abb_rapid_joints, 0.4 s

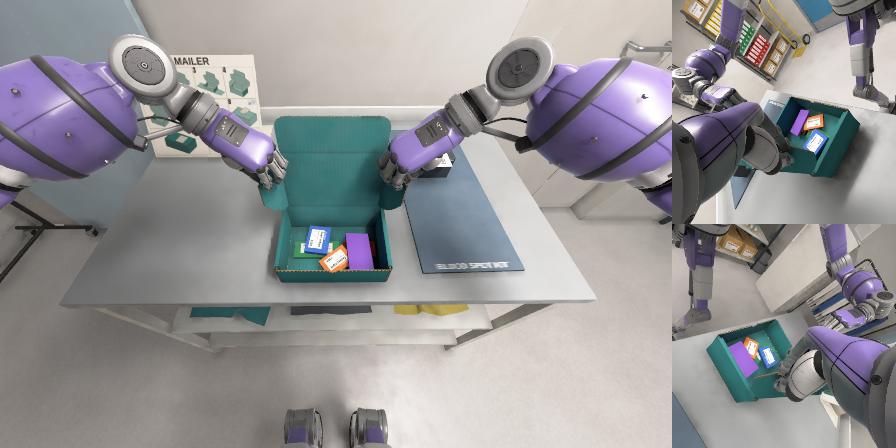R joints 87 50 -63 100 107 -73 -75, 474 -119 1016, 25 13 -96, -39 92 2, 0, tips 16 36 123, 21 47 123, 5 49 125, -12 54 120. L joints 87 51 -63 98 109 -74 -79, 475 132 1016, 25 -13 -96, 41 91 -2, 0, tips 15 -38 124, 21 -49 125, 4 -51 124, -12 -53 120. Torso joints 471. Base. Head 0 54. Camera 139 0 1350, 58 0 -81, 0 -100 0
T_ROB_R: MoveAbsJ [86.7,50.0,-62.9,99.6,106.9,-72.9,-75.3], vmax, fine, tool0;
T_ROB_R: g_MoveTo 0.0;
T_ROB_R: Set_thumb [15.9,36.1,123.0];
T_ROB_R: Set_index [20.9,47.3,122.9];
T_ROB_R: Set_middle [5.2,49.2,124.9];
T_ROB_R: Set_ring [-12.4,53.5,119.9];
T_ROB_L: MoveAbsJ [87.2,51.2,-63.3,98.2,109.0,-74.0,-78.9], vmax, fine, tool0;
T_ROB_L: g_MoveTo 0.0;
T_ROB_L: Set_thumb [15.2,-38.3,123.5];
T_ROB_L: Set_index [21.0,-49.3,124.9];
T_ROB_L: Set_middle [4.0,-51.2,124.1];
T_ROB_L: Set_ring [-11.8,-52.9,120.1];
Set_torso [471.4];
Set_base [0.0,0.0,0.0];
Set_head [0.0,54.5];

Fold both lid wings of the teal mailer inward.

T_ROB_R: MoveAbsJ [86.4,53.7,-65.0,111.5,93.8,-61.7,-50.5], vmax, fine, tool0;
T_ROB_R: Set_thumb [18.9,69.1,105.9];
T_ROB_R: Set_index [18.9,29.3,111.9];
T_ROB_R: Set_middle [4.9,37.3,117.2];
T_ROB_R: Set_ring [-11.7,50.5,119.0];
T_ROB_L: MoveAbsJ [86.3,55.5,-65.0,110.9,96.1,-61.6,-54.4], vmax, fine, tool0;
T_ROB_L: Set_thumb [20.0,-74.3,102.8];
T_ROB_L: Set_index [18.1,-25.7,111.8];
T_ROB_L: Set_middle [4.3,-42.4,119.0];
T_ROB_L: Set_ring [-11.7,-50.8,119.1];
Set_base [0.0,-0.1,0.0];
Set_head [0.2,54.4];
